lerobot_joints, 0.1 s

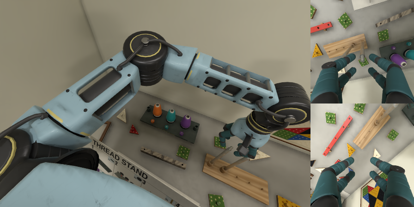R joints 69 77 -53 116 93 -107 -4, 403 -344 280, 0 0 -100, 74 67 0, 35, tips 19 -26 131, 19 26 131, -19 26 131, -19 -26 131. L joints 103 -7 -100 81 -75 80 160, 387 -126 220, 0 0 -100, 27 96 0, 29, tips 19 23 131, 19 -23 131, -19 -22 131, -19 22 131. Torso joints 737. Base. Head 28 50. Camera 121 34 632, 56 30 -77, 47 -88 0
{"right_j1.pos": 69.1, "right_j2.pos": 77.2, "right_j3.pos": -53.0, "right_j4.pos": 116.3, "right_j5.pos": 93.1, "right_j6.pos": -106.9, "right_j7.pos": -4.3, "right_grip.pos": 32, "right_thumb_x.pos": 18.7, "right_thumb_y.pos": -25.8, "right_thumb_z.pos": 131.3, "right_index_x.pos": 18.6, "right_index_y.pos": 25.7, "right_index_z.pos": 131.0, "right_middle_x.pos": -18.6, "right_middle_y.pos": 25.6, "right_middle_z.pos": 131.0, "right_ring_x.pos": -18.6, "right_ring_y.pos": -25.8, "right_ring_z.pos": 130.9, "left_j1.pos": 103.4, "left_j2.pos": -7.1, "left_j3.pos": -100.2, "left_j4.pos": 80.6, "left_j5.pos": -74.9, "left_j6.pos": 80.5, "left_j7.pos": 159.9, "left_grip.pos": 26, "left_thumb_x.pos": 18.5, "left_thumb_y.pos": 22.6, "left_thumb_z.pos": 131.5, "left_index_x.pos": 18.6, "left_index_y.pos": -22.5, "left_index_z.pos": 131.1, "left_middle_x.pos": -18.6, "left_middle_y.pos": -22.2, "left_middle_z.pos": 131.2, "left_ring_x.pos": -18.6, "left_ring_y.pos": 22.3, "left_ring_z.pos": 131.3, "t1.pos": 737.0, "forward.pos": 0.0, "left.pos": 0.0, "turn_left.pos": 0.0, "pan.pos": 28.2, "tilt.pos": 50.2}

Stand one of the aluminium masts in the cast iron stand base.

{"right_j1.pos": 69.1, "right_j2.pos": 77.2, "right_j3.pos": -52.9, "right_j4.pos": 116.3, "right_j5.pos": 93.1, "right_j6.pos": -106.9, "right_j7.pos": -4.3, "right_grip.pos": 31, "right_thumb_x.pos": 18.7, "right_thumb_y.pos": -25.7, "right_thumb_z.pos": 131.4, "right_index_x.pos": 18.6, "right_index_y.pos": 25.8, "right_index_z.pos": 131.2, "right_middle_x.pos": -18.6, "right_middle_y.pos": 26.2, "right_middle_z.pos": 131.1, "right_ring_x.pos": -18.6, "right_ring_y.pos": -25.9, "right_ring_z.pos": 131.2, "left_j1.pos": 102.2, "left_j2.pos": -7.1, "left_j3.pos": -101.4, "left_j4.pos": 81.0, "left_j5.pos": -75.9, "left_j6.pos": 79.0, "left_j7.pos": 160.1, "left_grip.pos": 26, "left_thumb_x.pos": 18.5, "left_thumb_y.pos": 22.6, "left_thumb_z.pos": 131.5, "left_index_x.pos": 18.6, "left_index_y.pos": -22.4, "left_index_z.pos": 131.2, "left_middle_x.pos": -18.6, "left_middle_y.pos": -22.6, "left_middle_z.pos": 131.2, "left_ring_x.pos": -18.6, "left_ring_y.pos": 22.2, "left_ring_z.pos": 131.4, "t1.pos": 737.0, "forward.pos": -0.1, "left.pos": -0.1, "turn_left.pos": 0.0, "pan.pos": 28.0, "tilt.pos": 50.2}
